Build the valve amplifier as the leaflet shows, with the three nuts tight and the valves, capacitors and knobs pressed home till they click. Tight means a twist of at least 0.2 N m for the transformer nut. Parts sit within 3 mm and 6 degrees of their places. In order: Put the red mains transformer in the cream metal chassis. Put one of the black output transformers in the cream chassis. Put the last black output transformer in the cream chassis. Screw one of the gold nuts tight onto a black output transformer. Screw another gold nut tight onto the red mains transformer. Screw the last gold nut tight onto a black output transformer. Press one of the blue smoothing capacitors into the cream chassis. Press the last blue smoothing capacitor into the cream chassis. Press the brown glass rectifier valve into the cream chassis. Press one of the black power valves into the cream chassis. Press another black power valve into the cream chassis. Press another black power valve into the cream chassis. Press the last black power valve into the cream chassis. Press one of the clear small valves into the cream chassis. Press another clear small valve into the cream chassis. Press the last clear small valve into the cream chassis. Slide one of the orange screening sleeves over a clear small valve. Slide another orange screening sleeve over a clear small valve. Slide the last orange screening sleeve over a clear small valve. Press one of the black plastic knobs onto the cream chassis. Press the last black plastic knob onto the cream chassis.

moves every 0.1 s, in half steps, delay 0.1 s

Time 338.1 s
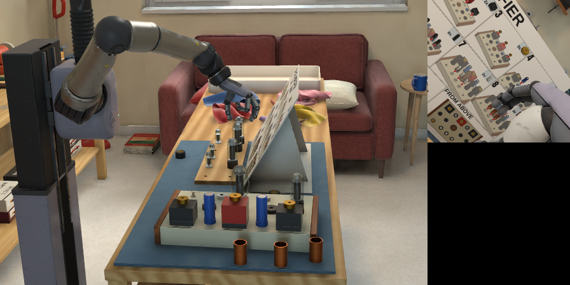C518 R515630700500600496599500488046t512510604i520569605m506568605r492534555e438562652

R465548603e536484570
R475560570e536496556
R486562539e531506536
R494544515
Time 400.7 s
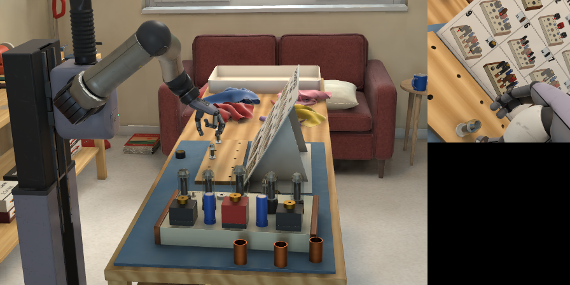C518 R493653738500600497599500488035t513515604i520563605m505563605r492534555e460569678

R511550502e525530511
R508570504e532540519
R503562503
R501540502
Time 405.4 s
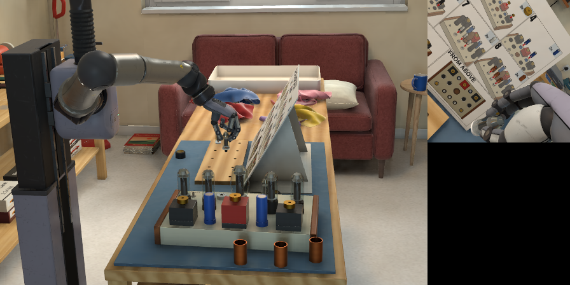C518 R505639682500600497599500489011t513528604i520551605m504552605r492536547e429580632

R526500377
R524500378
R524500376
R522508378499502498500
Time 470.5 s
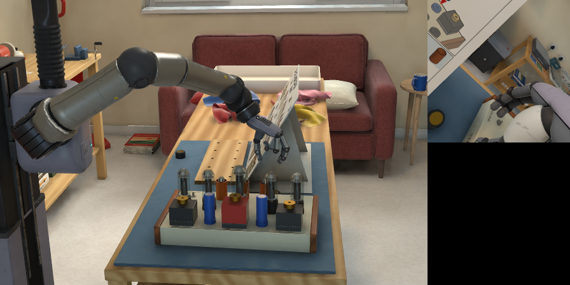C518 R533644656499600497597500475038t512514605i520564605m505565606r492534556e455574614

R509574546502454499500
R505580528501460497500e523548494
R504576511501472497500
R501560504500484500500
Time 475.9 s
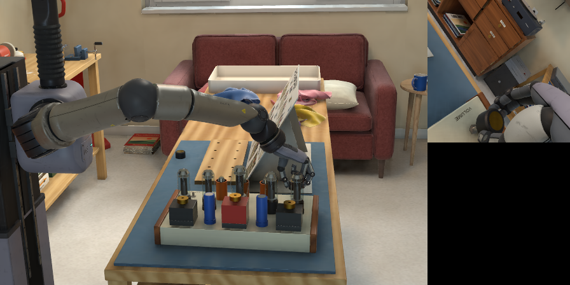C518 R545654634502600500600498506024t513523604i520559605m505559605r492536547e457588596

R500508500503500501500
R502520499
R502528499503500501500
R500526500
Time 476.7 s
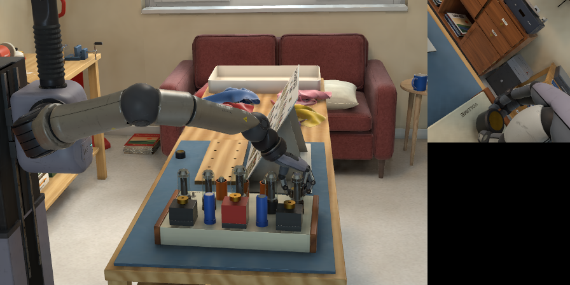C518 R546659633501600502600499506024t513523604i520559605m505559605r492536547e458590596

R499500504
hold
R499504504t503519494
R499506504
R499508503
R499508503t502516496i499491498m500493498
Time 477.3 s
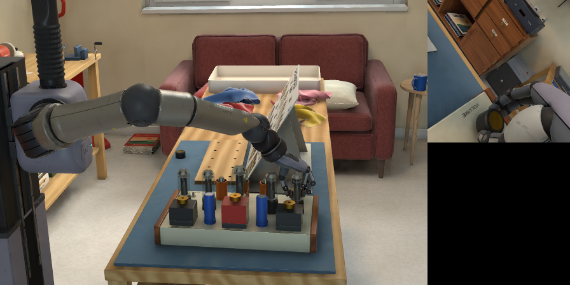C518 R546659633501600502600499506024t513522604i520559605m505558605r492536547e459591596

R499506503t502513496i499493498m500494498
hold
hold
Rt502513497
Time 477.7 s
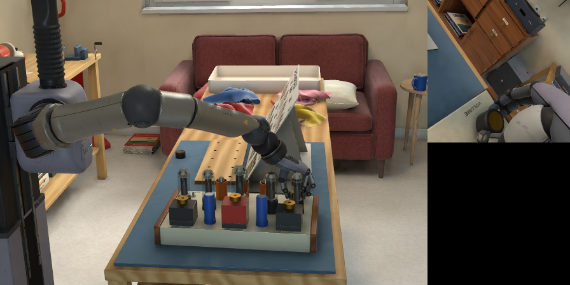C518 R546661633501600502600499506024t513522604i520559605m505558605r492536547e459591597

hold
hold
hold
hold
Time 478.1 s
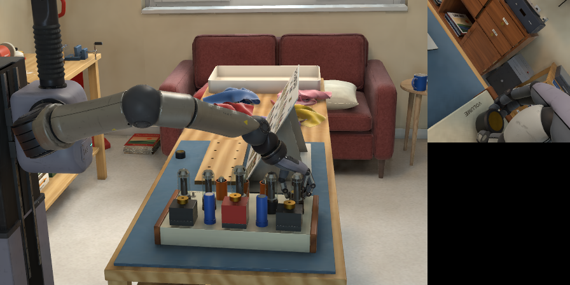C518 R546661633501600502600499506024t514522604i520559605m505558604r492536547e459591597

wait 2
R499506503t502519494i499490498m500492498
R499514503t502521493
R499520503t502522493i498489497m500491497
R499524503t502524492i498488497m500490497
R499524504501500502500t503525490i498487496m499489496
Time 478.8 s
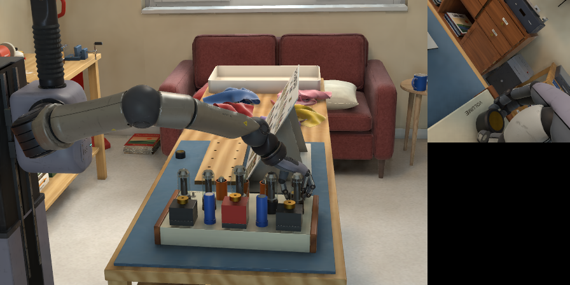C518 R546661633502600502600498506023t513522604i520558605m505558604r492536547e459591597

Rt503527489i498486496m499488496
R499522503t503526490
hold
hold
R499514503t503523492i499488497m501489497
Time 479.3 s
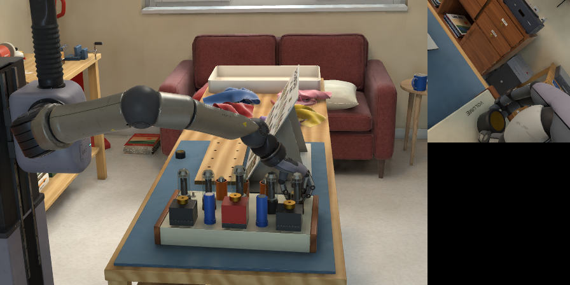C518 R546662634502600503600498506023t512523604i519558605m504558604r492536547e459592597

R499508503
Rt503521493m501490497
R499508503t502520494i499489498
Rt502519494m500491497
R499508504i499490497
Rt502517495i499491497m500492497
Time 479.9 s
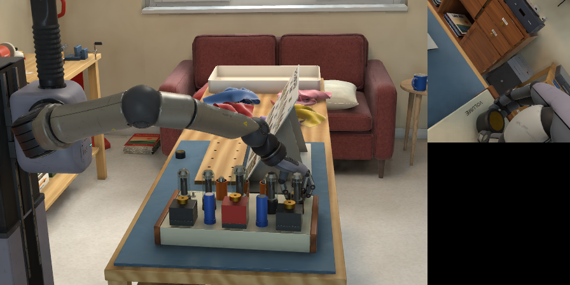C518 R546662633501600502600499506023t513522604i520558605m505558605r492536547e459591597

Rt501513497i499493498m500494498
Rt500504499i500498500m500498500
Rt500499500i500501501m500501500
Rt500498500i500502500m500502500
Rt500497500i500503500m500503500
Rt500496500i500504500m500504500
Rt501489500i500509500m500511500r500499504
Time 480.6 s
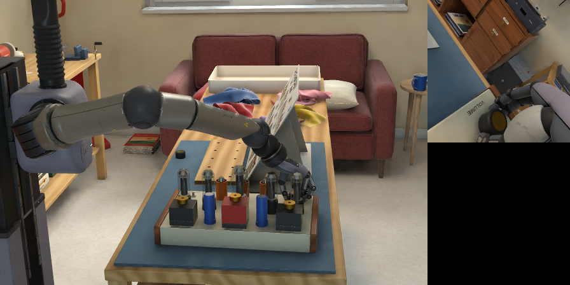C518 R546662634501600502600499506028t512519604i520560605m505560604r492536547e459592597

Rt501488501m501512501r500498505
Rt501489501i500507500m501511501r500498506
Rt500492500i500502500m501508501r500499505
Rm501507501
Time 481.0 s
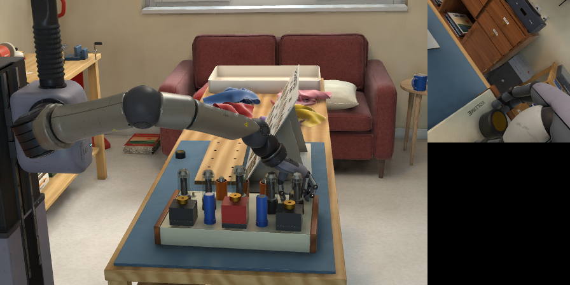C518 R546662634501600502600499506047t513510605i520569605m505570605r492534552e459592597

Ri500499500
R500496500t500505500i500498500m500500501
R500476500t501518499i499493499m500493499r500500499
R497450503t502528496i499488499m499487498r500500497e490484491
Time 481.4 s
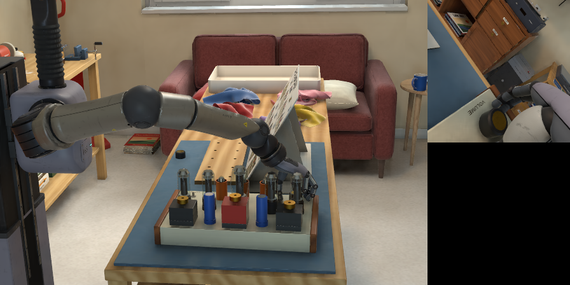C518 R546662634501600502600499506052t513506604i520569605m506572605r492534555e459592597

R491418510498498501500t500499500i500502500m500499500r500500501
R479402520498496501500t499489501m500504501
R463406540498496501500
R445424561498494501500t499494500
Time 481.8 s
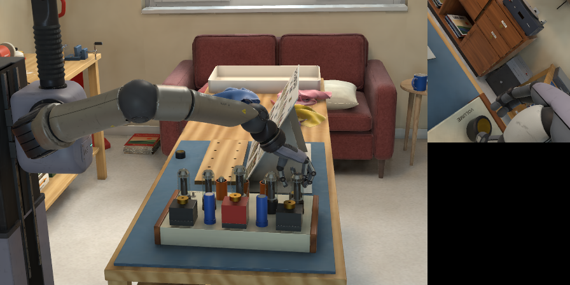C518 R545651635500600502600499507038t513516604i520566605m505567605r492533555e457587596

R427452577e475446508
R419472584498494501500
R416486588
R414492588500494500500
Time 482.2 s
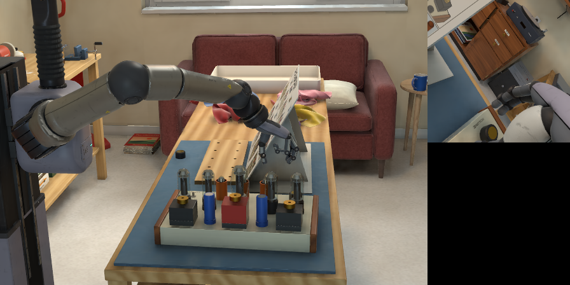C518 R534641646500600501600500510046t512510604i520568605m505569605r492534556e453577597

R412494589498494501500e484460533
R414496584e484464533
R422498577498496501500e489470535
R434500567500496500500e491476535
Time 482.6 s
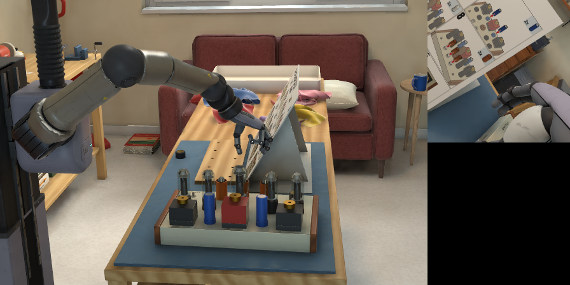C518 R519640661501600500599499513046t512510604i520568605m505569605r492534556e450570603

R458500544e495486523
R479500524500498500500
hold
hold
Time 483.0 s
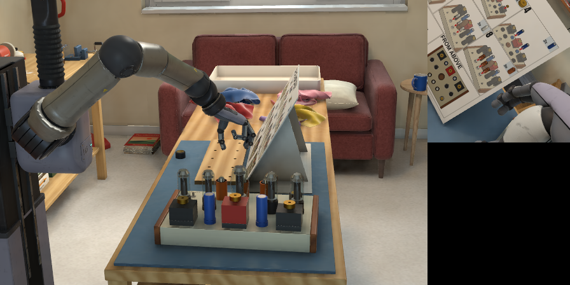C518 R510640670501600500599499515046t512510604i520568605m505569605r492534556e448566607

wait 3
R500500500
hold
hold
B499504500
B496514500
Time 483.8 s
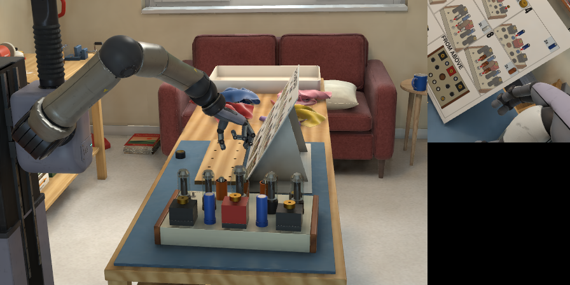C518 R511640670501600500599499515046t512510604i520568605m505569605r492534556e448566607

B493528500
B489542501
B486552501
B485558501
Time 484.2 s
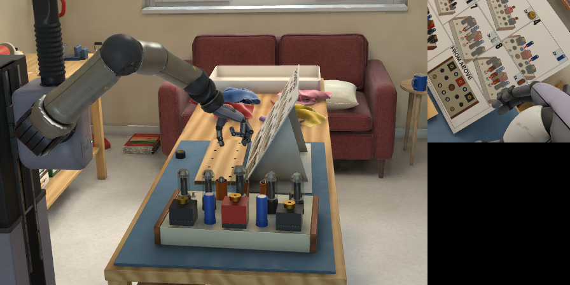C518 R509640680501600500599499515046t512510604i520568605m505569605r492534556e447566618

B485559501
B486555501
B487547501
R499498496 B490535500
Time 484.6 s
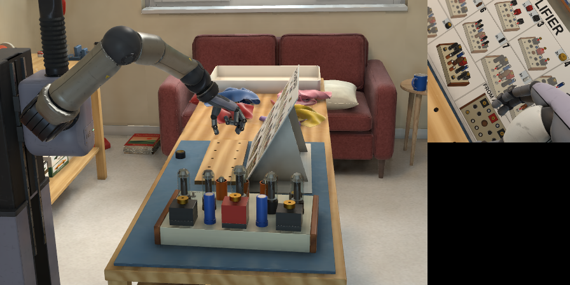C518 R506640706501600499599500515046t512510604i520568605m505569605r492534556e444566643

B494521500
hold
hold
hold
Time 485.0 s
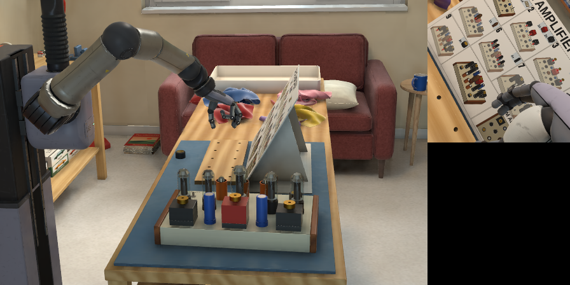C518 R504640717501600499599499515046t512510604i520568605m505569605r492534556e442566653

hold
hold
hold
hold
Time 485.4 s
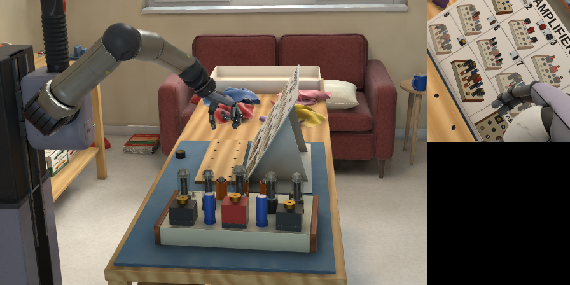C518 R505640716501600500599499515046t512510604i520568605m505569605r492534556e443566653

hold
R476500523
R452500545500498500500
R428498570498496501500
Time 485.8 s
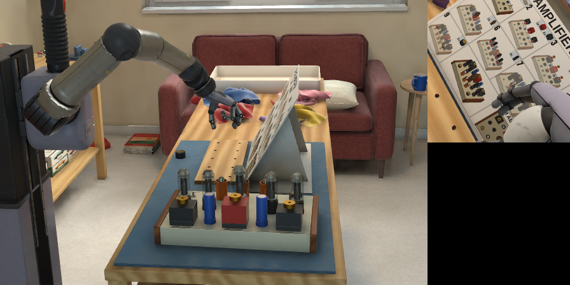C518 R504640716500600500599500515046t512510604i520568605m505569605r492534556e442566653

R416496585498494501500e489478554
R413496592e489480563
R413500592498496501500e489484569
R412506590497496499500e487486574
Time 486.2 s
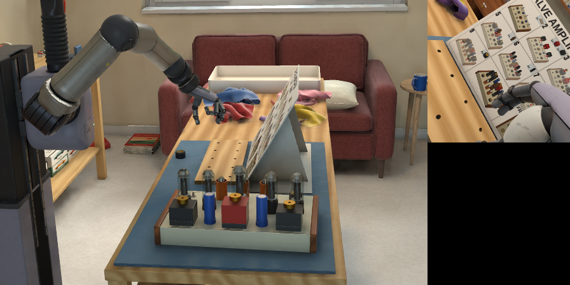C518 R491640730500600499598500518046t512510604i520568605m505569605r492534556e440562662

R413516588498494501500
R419538580498494501500
R429562566498494501500
R450586546e513530570
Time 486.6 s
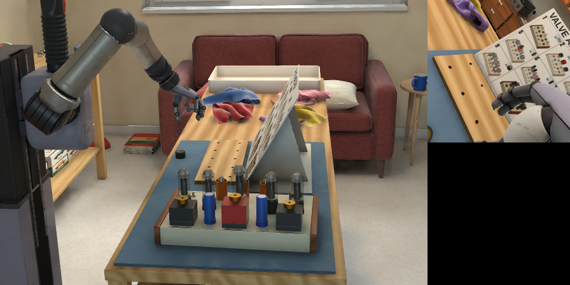C518 R476643745501600498598500520046t512510604i520568605m505569605r492534556e438560675

R470594529500496500500e535552547
R485588513e548562524
R495572504e546560512
R498546501e531540504
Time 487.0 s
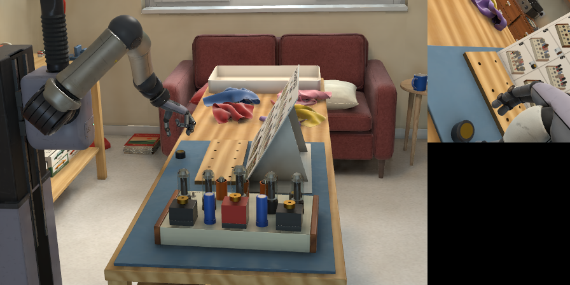C518 R469658751501600497597500523046t512510604i520568605m505569605r492534556e442568685

hold
hold
hold
hold
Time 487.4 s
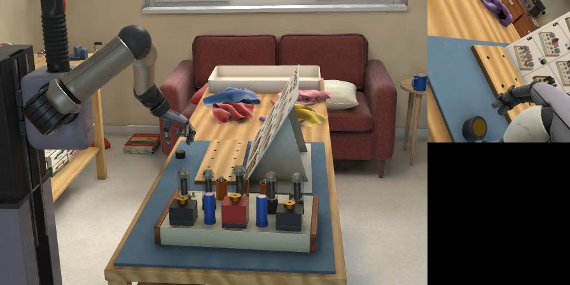C518 R469664751501600497597500523046t512510604i520568605m505569605r492534556e446573686

hold
hold
R500500500
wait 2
R503520497500498500500e514520497
R505540496e526540496
R505548496e530550496
R501540497e526544496
